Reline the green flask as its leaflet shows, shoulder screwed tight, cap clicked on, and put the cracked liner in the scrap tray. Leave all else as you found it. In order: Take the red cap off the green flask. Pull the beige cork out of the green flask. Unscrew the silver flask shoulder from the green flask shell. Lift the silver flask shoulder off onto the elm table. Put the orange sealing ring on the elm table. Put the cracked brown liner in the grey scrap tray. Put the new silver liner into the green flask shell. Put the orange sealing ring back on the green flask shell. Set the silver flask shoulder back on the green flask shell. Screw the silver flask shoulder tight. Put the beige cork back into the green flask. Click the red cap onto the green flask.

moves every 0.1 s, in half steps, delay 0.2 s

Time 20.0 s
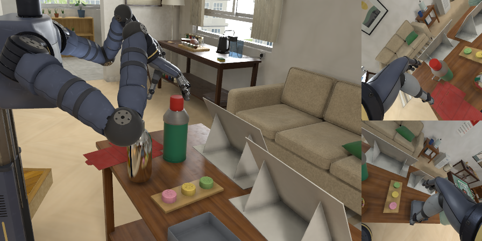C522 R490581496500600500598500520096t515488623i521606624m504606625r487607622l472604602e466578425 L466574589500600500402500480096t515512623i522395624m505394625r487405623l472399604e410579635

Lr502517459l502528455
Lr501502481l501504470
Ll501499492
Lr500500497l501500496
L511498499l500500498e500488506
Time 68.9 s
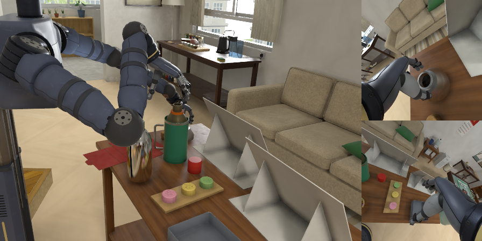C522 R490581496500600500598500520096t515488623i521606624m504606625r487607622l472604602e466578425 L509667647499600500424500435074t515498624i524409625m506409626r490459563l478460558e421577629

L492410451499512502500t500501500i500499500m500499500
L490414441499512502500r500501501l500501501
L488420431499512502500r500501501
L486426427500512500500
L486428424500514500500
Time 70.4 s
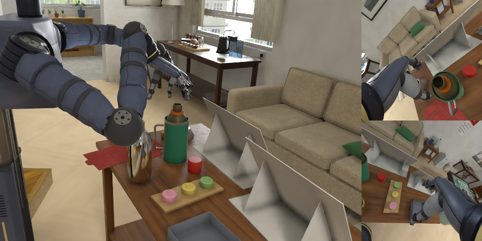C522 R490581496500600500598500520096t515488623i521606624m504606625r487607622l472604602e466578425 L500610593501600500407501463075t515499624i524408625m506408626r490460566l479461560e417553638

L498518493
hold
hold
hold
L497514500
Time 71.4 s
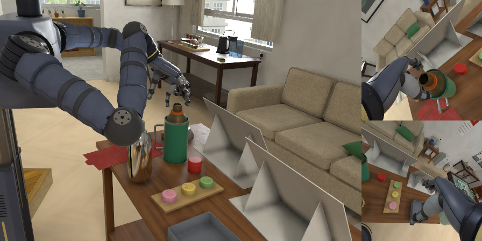C522 R490581496500600500598500520096t515488623i521606624m504606625r487607622l472604602e465578425 L499620586500600500406500466075t515499624i524408625m506408626r490460566l479461560e419557636

L499514502t500489500i500511500m500512500
L498504499t500497500i500505500m500505500
Lt500499500i500501500m500501500
Lt500491499i499503499m500503498r500500498l500499498
Lt501484498i499506499m500506498r500500497l501500497
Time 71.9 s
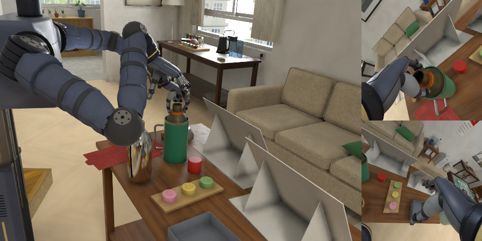C522 R490581496500600500598500520096t515488623i521606624m504606625r487607622l472604602e465578425 L499626586500600500406500466053t515489625i524421626m506421626r490460566l479461560e419561635

Lt501483498i499508499m500508498r500500497l501499497
L500496500t501482497i499510499m500510498r500500497l501499497
L500480500r500500497e500486503
L500460500r500500497l500500498e498478506
L500438500r500500497l500500498e496470507
L500422506e498462506
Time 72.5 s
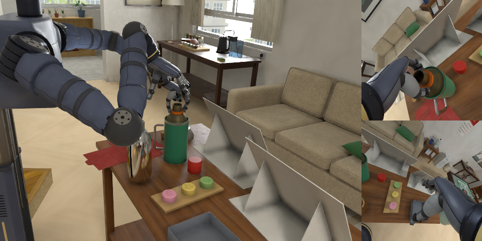C522 R490581496500600500598500520096t515488623i521606624m504606625r487607622l472604602e465578425 L499624586500600500406500466050t515486624i523421625m506422625r490460561l479460556e419560635

L496430520503498500500t502482498r500499497l500499498
L486454538502494501500
L476494564500490500500
L469530585500490500500r499499499l500499498
L467552590500488500500
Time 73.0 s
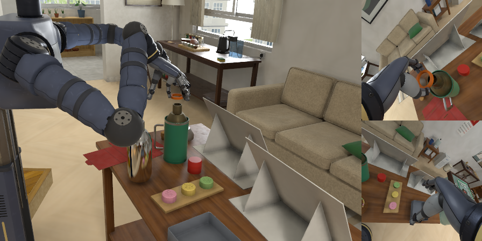C522 R490581496500600500598500520096t515488623i521606624m504606625r487607622l472604602e466578425 L498609589500600501406500465050t515487624i523421625m506422625r490459558l479459553e416552638

L472560587500488500500
L475566581500488500500r500498499e454510516
L475570578500488500500
L473572577500488500500
L472576576500488500500
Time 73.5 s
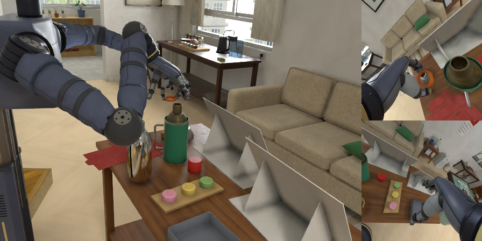C522 R490581496500600500598500520096t515488623i521606624m504606625r487607622l472604602e466578425 L490621613500600500411500454050t515487624i523421625m506422625r490458556l478458551e401556645

L474578573500488500500
L477582570500488500500
L478586565501488498500
L478588563501488498500e501522496
L480590560500488500500
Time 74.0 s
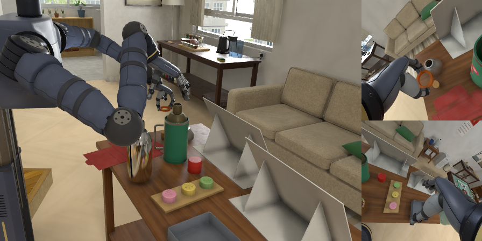C522 R490581496500600500598500520096t515488623i521606624m504606625r487607622l472604602e465578425 L483642634499600500417499445050t515487624i523421625m506422625r490457556l478458551e393561647

L483590559500488500500
L484594552501488498500
L487594539501488498500
L493584523500490500500
L499566510t500486498i500507499m500506499
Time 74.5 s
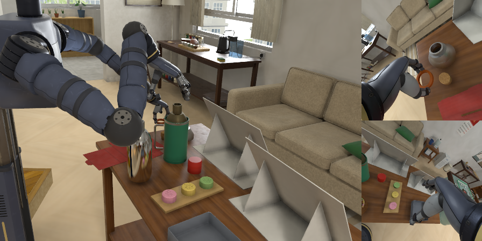C522 R490581496500600500598500520096t515488623i521606624m504606625r487607622l472604602e465578425 L478667650500600500424500436050t515487624i523421625m506422625r490457556l478458551e395570644

L500544503501498498500t500495500i500502500m500502500e519526484
L497528500t500501500i500499500m500499500
Lt500502500i499498500m500498500
Lt500503500i500497500m500497500
L500500500t500504500i500496500m500496500
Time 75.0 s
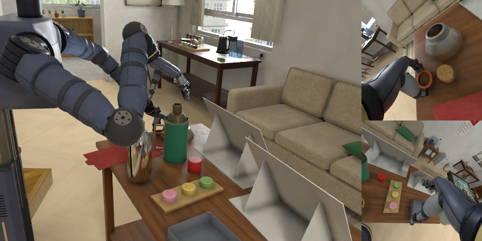C522 R490581496500600500598500520096t515488623i521606624m504606625r487607622l472604602e466578425 L477684654500600500427500432052t515488624i524420625m506421625r490457556l478458551e401579639

Lt500510500i500489500m500488500r500502504l500502504
Lm500488500r500501503l500501503
Lm500489500r500502507l501502506
Lm500494500r500501504l501500503
Lr500500504l500500503
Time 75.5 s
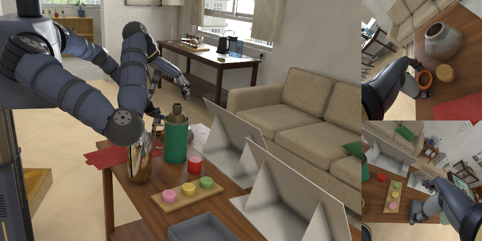C522 R490581496500600500598500520096t515488623i521606624m504606625r487607622l472604602e466578425 L477684654500600500427500432072t515497625i523410625m506410625r490458559l478460553e401580639

Ri501500500m501500500r500484501l500495502 Lm500499500r500500502l500500502
Ri502500500r500456492l502471507 Lr500500502
Ri502500500m502500500r502438465l506442491 Lt500499500m500501500r500500502
Rr503453448l507442463 Lr500500502l500500501
Rr502480458l505469455 Lm500502500r500501501
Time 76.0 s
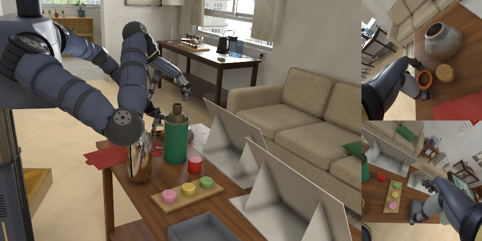C522 R490581496500600500598500520096t515488623i522605624m505606625r487586622l472594606e466578425 L477684654500600500427500432078t515499624i523408625m506405625r490459564l478460558e401580639

Rr501497481l501493468 Lm500502500
Rl500500490 Lm500502500
Rr500500498l501500498 Lm500502500l501501501
R501496514500498500500r500500498l501500498e507486504 L500484500
R502492531500496500500t500502501i500499501m500498500r500501497l500501497e516470512 L500464500
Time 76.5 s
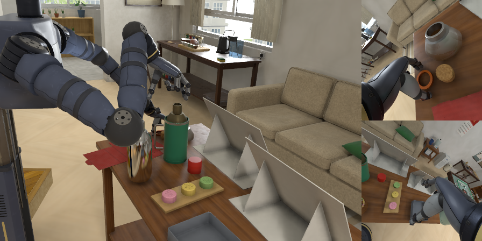C522 R490581496500600500598500520096t515488623i523606624m506606625r490539570l479538562e466578425 L477684654500600500427500432076t515499624i523408625m506407625r490460566l478460559e401580639

R504496559500492500500t500504501i500497501e526458525 L496436502
R508506586500486500500t500501500i500496501e532452543 L490414499500498500500
R509514603500484500500t500505501i501496500m500495500e534446553 L486398498
R508520607500484500500t500507501i501496500m500493500e529464564 L479396497499498502500
R509522606500486500500t500507501i501495499m500489500e521490576 L471394496499498502500
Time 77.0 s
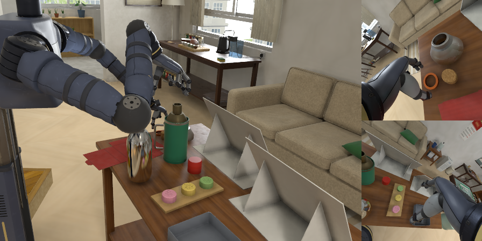C522 R491580508500600500597500526096t515491624i523601626m506604625r490540566l479539560e471570431 L476671654501600500427501431076t515499624i523408625m506408625r490460566l479461560e396571644

R509526606503486500500t500507500i500497498m500493500e514504578 L468392494499498502500
R508526604503484500500t500510500i500498498m500494500 L468394494499498502500
R508528604501484498500i500494499m500495500 L468396494500498500500
R511528604501484498500t500504500i500496500m500495500 L468396494500498500500
R511530604501484498500t500502500i500496500m500495500 L470396495499498502500
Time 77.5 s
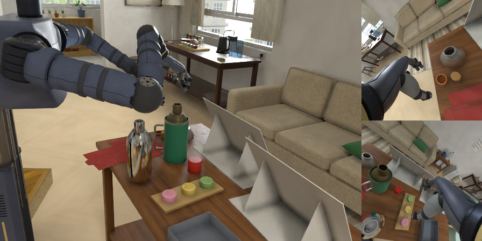C522 R493587537499600499592501540076t515502625i524592626m506593625r490540566l479539560e476566451 L468642652500600500429500430076t515499624i523408625m506408625r490460566l479461560e380557650

R510532601501484498500t500506500r500500499 L467396495499498502500
R512536597503484500500t499500500 L463396494499498502500
R512544597503484500500t500506500i500497500m500496500e484502574 L460398492
R509550597501484498500t500498500i500499500m501500500e484486574 L457400489500498500500
R507556587501486498500m500501500e486470565 L454400489
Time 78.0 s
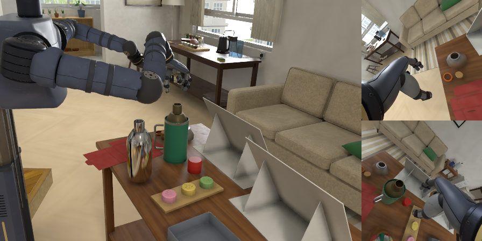C522 R497595565499600499585501553063t515509625i524587626m506586625r490540566l479539560e475567474 L459614651500600500430500428076t515499624i523408625m506408625r490460566l479461560e363549650

R505558573503488500500e487468552 L453400491499498502500
R505550546503490500500e488488535 L453398491499496502500m500499500
R501538520503494500500e493508515 L453398491
R500522503503496500500 L451400489
L450400491499498502500
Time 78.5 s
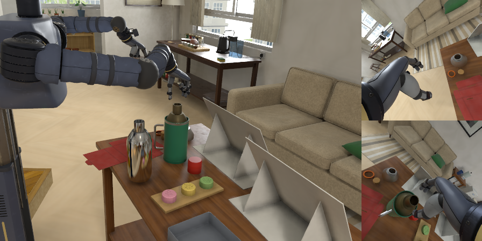C522 R498609586499600499578501563064t515507625i524586626m506586625r490540566l479539560e471562490 L446587649500600500432501427076t515499624i523408625m506408625r490460566l479461560e350547647

L450408491e490506499
L451420492500498500500e497510500
L461444493
R502500501 L473468495499498502500
L485484495
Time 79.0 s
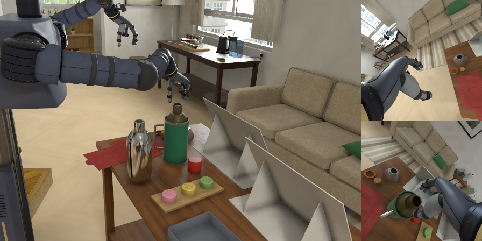C522 R498612586500600500576500565064t515507625i524586626m506586625r490540566l479539560e470563490 L433562646501600501433501426076t515499624i523408625m506407625r490460566l479461560e345548645

hold
hold
hold
R497510497
R495524493 L500500500
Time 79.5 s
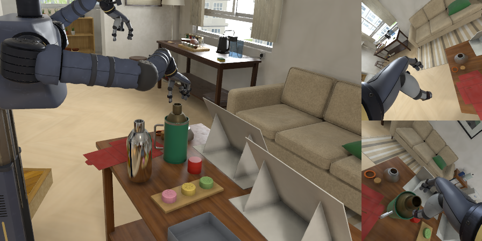C522 R499612587500600500576500564064t515507625i524586626m506586625r490540566l479539560e470563490 L429557645500600500434500425076t515499624i523408625m506407625r490460566l479461560e344548645

R495536493
R497540497t500503500i500497500m500496500
R500536500t500511500i500489500m500488500
R503524500i500489500m500488500
R501512498t500510500i500488500m500488500
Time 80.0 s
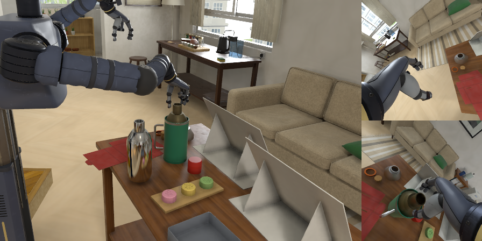C522 R498619586499600500576500564063t515508625i524585626m506586625r490540566l479539560e470567489 L429557645500600500434500425076t515499624i523408625m506407625r490460566l479461560e344548645

Rt500510500i500489500m500489500
Rt500510500i500497500m501500500
Rt500505499i499497499m500498499
Rt501515495i499492497m500492496r500500497l500500498
Rt502523492i498484495m499485494l501500497
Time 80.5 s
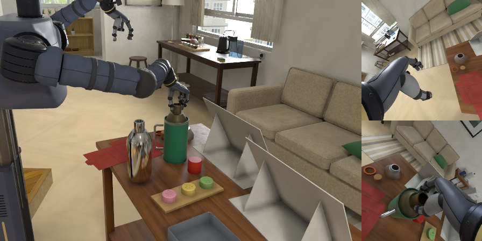C522 R498622586500600500576500564036t515520625i524571626m506571626r490540566l479539560e469569489 L429557645500600500434500425076t515499624i523408625m506407625r490460566l479461560e344548645

R500496500t503524492i498485496r500500497
R500480500t503527492i498484496m500485495r500500497l501501497
R498458499498500499500m500485496r500500497
R498434499m500486496r500500497l500500498e508462499
R500416497r500500497l500500498e511450496
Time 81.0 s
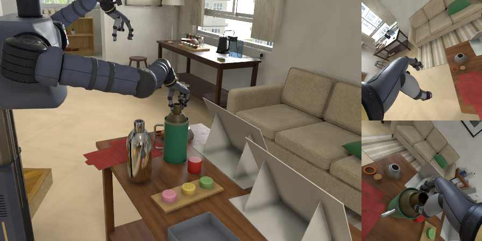C522 R498621586499600500576501564034t516522624i524570625m506571624r490540562l479539556e469568489 L429557645500600500434500425076t515499624i523408625m506407625r490460566l479461560e344548645

R500408500e510440498
R500408500r500501498l500501498e507434504
R499408502e504432501
R497408500e503426500 Le503502503
R498408499r499501499l500501499e498432499
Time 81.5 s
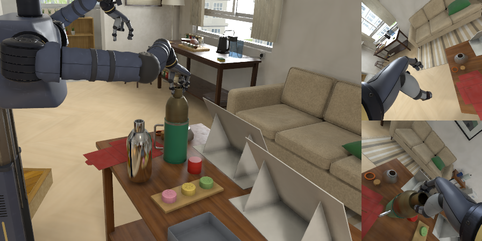C522 R498600586500600499576500564034t516521624i524570625m506570625r491540558l479540553e472555489 L429557645500600500434500425076t515499624i523408625m506407625r490460566l479461560e344548645

R501406496e496432499
R500414497e492434501
R501426490r500501499e493442496
R504448464500502500500
R512470434500504500500
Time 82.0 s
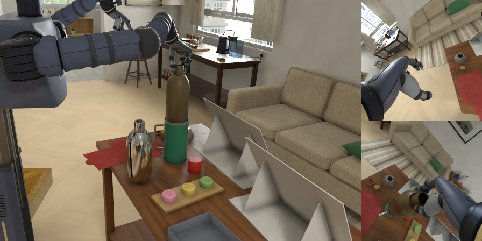C522 R498576586500600499576500564034t516521624i524570625m506570625r490542557l478542552e471536489 L429557645500600500434500425076t515499624i523408625m506407625r490460566l479461560e344548645

R517488409502506501500
R519500395
R519506389500504500500e519506398
R516510392499506502500e512514400
R513510395499506502500
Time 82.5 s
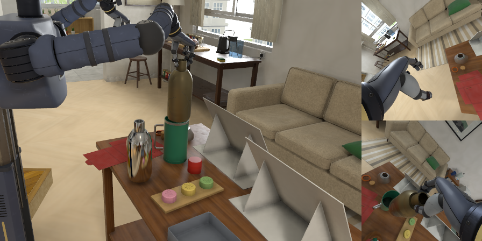C522 R502570567500600500579500562034t516521624i524570625m506570625r490542556l478542551e476533472 L429557645500600500434500425076t515499624i523408625m506407625r490460566l479461560e344549645

R515514397499504502500
R519514395500504500500
R520518394500506500500
R520520394499506502500e480516409
R518522397499504502500e473514408
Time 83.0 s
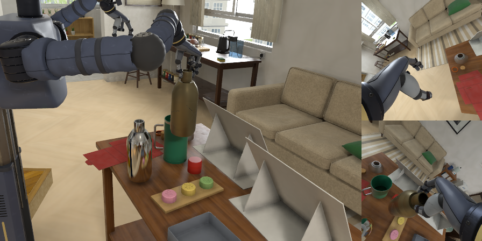C522 R506573539500600500581500558033t516521624i524569625m506570625r490542556l478542551e477538444 L429557646500600500434500425076t515499624i523408625m506407625r490460566l479461560e344549645

R515524400500504500500e468516412
R512524400500506500500e464518419
R514522398497506500500e459514419
R518524397499506502500e455514424
R518526397
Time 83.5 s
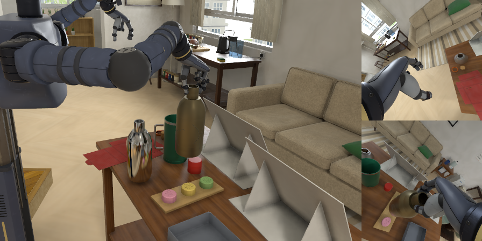C522 R511580510500600500584500554033t516521624i524569625m506570625r490542556l478542551e469543419 L429557645500600500434500425076t515499624i523408625m506407625r490460566l479461560e344549645

R518526397500504500500
R516526398498506499500
R515528400500506500500
R515532400500506500500
R517534401500506500500
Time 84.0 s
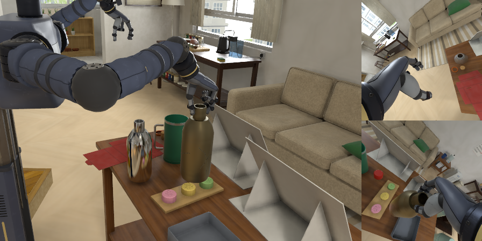C522 R516588482500600500587500550033t516521624i524569625m506570625r490542556l478542551e455547400 L429557645500600500434500425076t515499624i523408625m506407625r490460566l479461560e344549645

R517540404500506500500e452506464
R517544407t501528492r500501500e456500468
R515548415500504500500
R513548430498506499500
R508540457
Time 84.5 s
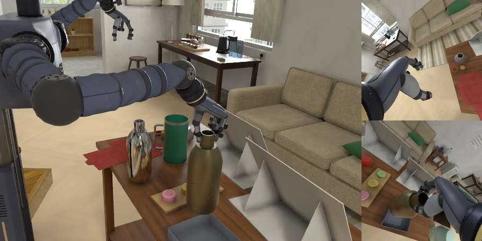C522 R521599455500600500589500545033t516521624i524569625m506570625r490542556l478542551e441550388 L429557645500600500434500425076t515499624i523408625m506407625r490460566l479461560e344548645

R503530479500502500500
R500516494
hold
R499496502
hold
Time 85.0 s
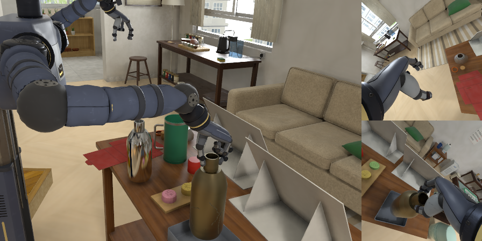C522 R523609444500600500590500543033t515521624i524569625m506570625r490543556l478542551e437552386 L429557645500600500434500425076t515499624i523408625m506407625r490460566l479461560e345549645

R500498500
R500510500
R498526499
R498542499
R500552500
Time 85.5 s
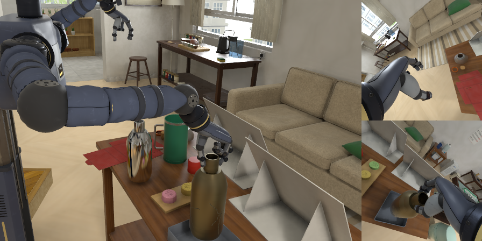C522 R523610444500600500590500543033t515521624i524569625m506570625r490543556l478542551e437552386 L429557645500600500434500425076t515499624i523408625m506407625r490460566l479461560e345549645

R500546500
R498536499t502521495i498489498m500489497
R497524500t501507499i499496499m500496499
R496514502t500499500i500501500m500501500
R497506500t500498500i500502500m500502500
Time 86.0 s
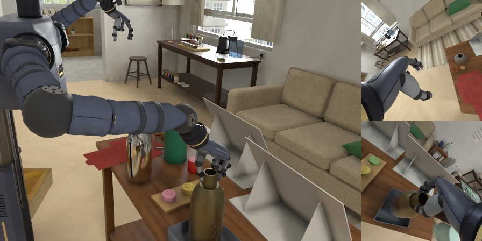C522 R523623444500600500590500543034t515521624i524569625m506570625r490543556l478542551e438555387 L429557645500600500434500425076t515499624i523408625m506407625r490460566l479461560e345549645

Rt500497500i500503500m500503500
Rt500497500i500504500m500504500
Rt500490500i500512500m500511500r500499502l500499501
Rt500489500i500513500m501512500r500498506l501498506
Rt500492500i499510500r500499504
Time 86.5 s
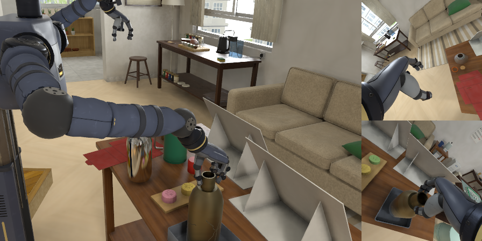C522 R522625444500600500590500543041t515517624i524573625m505574626r490543556l478542551e439556387 L429557645500600500434500425076t515499624i523408625m506407625r490460566l479461560e345549645

Rl500499503
Rr500500502l500500502
R502492501 L507498495500502500500
R502476501m500501500 L517496486500506500500
R500454500500502500500r500500502l500500502 L536500470500510500500
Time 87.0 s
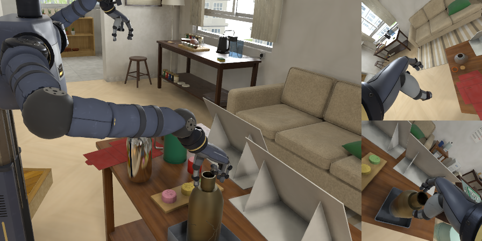C522 R522625444500600500590500543064t515507624i524586626m506586626r490541561l478539557e439556387 L429557645500600500434500425076t515499624i523408625m506407625r490460566l479461560e345549645

R498430496500508500500 L559510450500514500500
R491414489500516500500r500500502 L570520434500516500500t500497500i500502500m500502500
R476408482500524500500 L568526424500518500500t500492500i500504500m500504500r500499498l500499498
R461410475500530500500r500499501 L562528419500520500500t500498500i500501500m500501500r500499500l500499500
R454414468499532502500r500499501 L555530415500520500500i500501500m500501500r500500501
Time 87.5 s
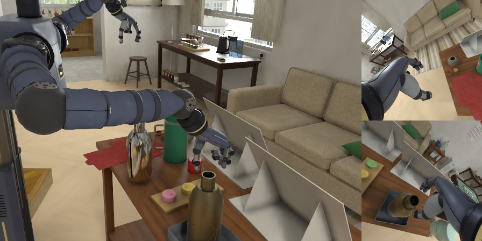C522 R522612443500600500592500539065t515507624i524586626m506586626r490541564l478539559e436553385 L439558637500600500428500431076t515498624i523408625m506407625r490460566l479461560e356546649

R448418463500530503500 L550532414501520498500t500501500i500501500m500502500l500500501
R444422457502530501500 L549534415501520498500m500502500e575492499
R443426453500532500500 L544536412498520499500t500498500m500501500
R441426452499532502500 L537538408498520499500t500492500i500504500m500503500r500500499l500500499
R438428449500530503500 L531544405500520500500t500498500i500502500m500501500l500501500
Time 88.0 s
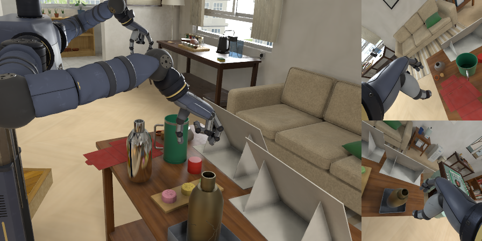C522 R509587434500600500600500509065t515507624i524586626m506586626r490540566l478539560e423548379 L456568612500600501415500447069t515495624i523411625m506411625r490460566l479461560e378545650

R439430448500530503500 L526546406500520500500t500493500i500505500m500505500r500500498l500500499
R438434447499530502500 L521546405498518499500t500503500i501500500m500501500r500500501l501500500
R437436448499530502500 L518544402498518499500i500499500r500500501e587512469
R437442451500530503500e468506494 L513546403500520500500t500504500e584512464
R440452451500528503500e470512495 L506550405500520500500
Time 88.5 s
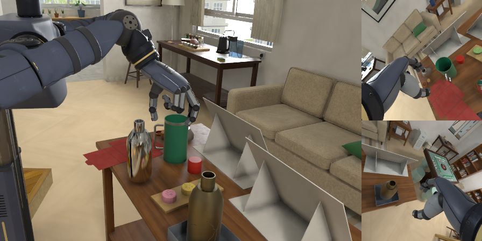C522 R493567420500600500598499480065t515507624i524586626m506586626r490540566l478539560e410546376 L464580586500600501407500463059t515489625i524415625m506415625r490460565l479461559e401547646

R450470460500522503500e471512496 L499552407500520500500
R467488474500516500500e479506497 L495552408498520499500
R482500487499508502500e487504497 L491556413498520499500
Re496504499 L487562417499520502500
R498500499 L483568425499518502500
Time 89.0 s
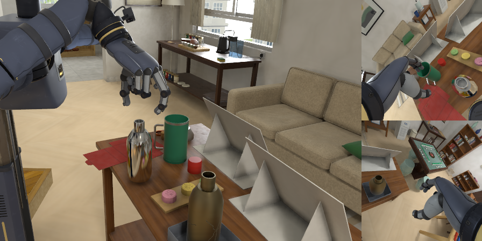C522 R478557409500600500591500458065t515507624i524586626m506586626r490540566l478539560e401548375 L466593560500600501402500482064t515493625i523414625m506414625r490460566l479461559e423553634

R500500500 L483570437498516499500
L485562456498514499500
L491546477500510500500
R499500502500502500500 L497530492500506500500
hold
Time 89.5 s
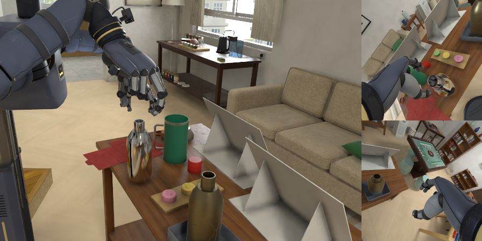C522 R477557408499600500590500457065t515507624i524586626m506586626r490540566l478539560e400549375 L462611542500600500400500498064t515493625i523414625m506414625r490460566l479461559e434565622

L500502500
hold
hold
L500510500
L503522500e497504500
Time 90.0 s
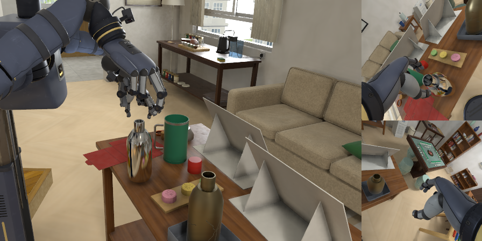C522 R477557408499600500590500456065t515507624i524586626m506586626r490540566l478539560e400548375 L461615540500600500400500500064t515493625i523414625m506414625r490460566l479461559e434567622

Re498500499 L503536500
L500544500t500496500i500504500m500504500
L498538499t500488500i500512500m500512500
L500524500i500512500m500512500
L500514500t500489500i500512500m500512500
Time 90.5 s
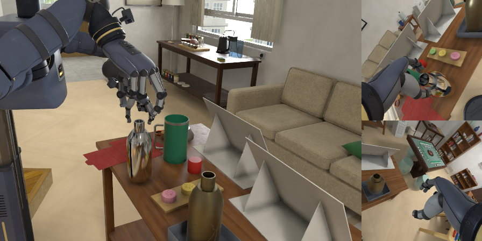C522 R477558408499600500590500456065t515507624i524586626m506586626r490540566l478539560e400548375 L461622540500600501400500500062t515492625i523414625m506415625r490460566l479461559e433570621

Lt500490500i500511500m500511500
Lt500501500i500505500m500505500
Lt500496499i500501499m500501499
Lt501483496i499505498m500505497r500500498l500500498
Lt502472492i499510497m500510496r500500497
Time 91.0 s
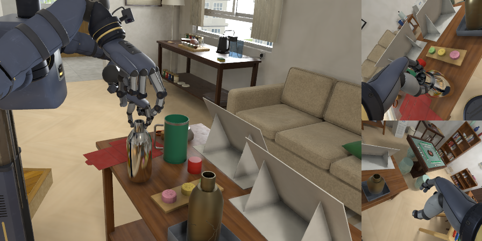C522 R477557408499600500590500456065t515507624i524586626m506586626r490540566l478539560e400548375 L462626540500600500400500500037t515482625i524430626m506430626r490460566l479461559e432572621

L499496502t503472492i499513497m500512496r500500497l500500497
L500478503t503472491i498515496m500514495r500500497
L503456503t503472492m499515495r500500497l501499498e506470505
L503428503r500500497l501499498e510454506
L503402505r500500497l500499498e510444506
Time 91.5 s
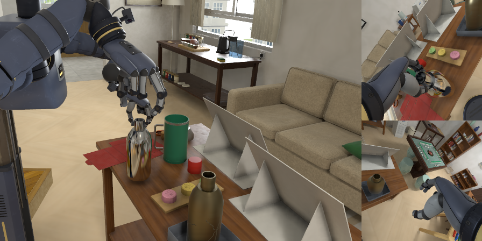C522 R477557408499600500590500456065t515507624i524586626m506586626r490540566l478539560e400548375 L462623540500600500400500500034t515478624i524429625m507430625r490460562l479461556e432572622

Re503506500 L505390510500502500500e506434511
L511390515m500513495r500499497l500500498
L517394520
L523396528l500499498
L529400540
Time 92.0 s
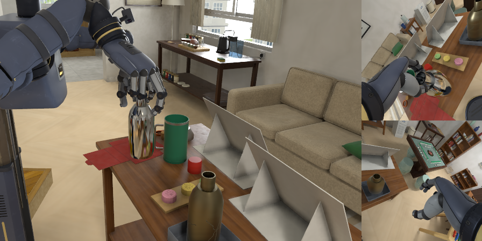C522 R477558408499600500590500456065t515507624i524586626m506586626r490540566l478539560e400549375 L463599543500600500400500501034t516479624i523429625m505431625r490460559l479459553e434557624

L535406548t502472491r499499499l500499499
L544416556e467460527
L552428563e464470530
L558444568r500498499e466480524
L561460573
